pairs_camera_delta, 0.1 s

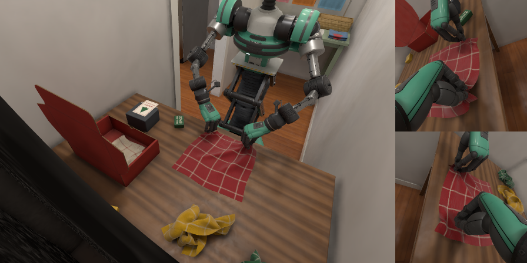R 69 -15 938, -3 72 69, 60 57 -56, 0, tips 14 43 124, 21 50 126, 4 47 125, -13 47 122, -28 49 110. L 227 49 881, -4 72 69, 99 13 -7, 0, tips 14 -36 125, 20 -49 125, 4 -48 125, -13 -47 121, -28 -49 109. Base. Camera 694, 4 -71 -70

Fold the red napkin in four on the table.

R: position x=+1 y=-12 z=-11 rotation rx=+0.1 ry=+0.0 rz=+0.0 thumb thumb_x=+1 thumb_y=+0 thumb_z=+0 index index_x=+0 index_y=-2 index_z=+0 middle middle_x=+0 middle_y=+2 middle_z=+0 ring ring_x=+0 ring_y=+3 ring_z=+0 little little_x=+0 little_y=+1 little_z=+0 | L: position x=+1 y=-12 z=-11 rotation rx=+0.1 ry=+0.0 rz=+0.0 grip=+1 thumb thumb_x=+2 thumb_y=-15 thumb_z=-5 index index_x=+0 index_y=+5 index_z=-2 middle middle_x=+0 middle_y=+2 middle_z=-1 ring ring_x=+0 ring_y=+0 ring_z=+0 little little_x=+0 little_y=+0 little_z=+0 | base forward=+0 left=+0 turn_left=+0.0
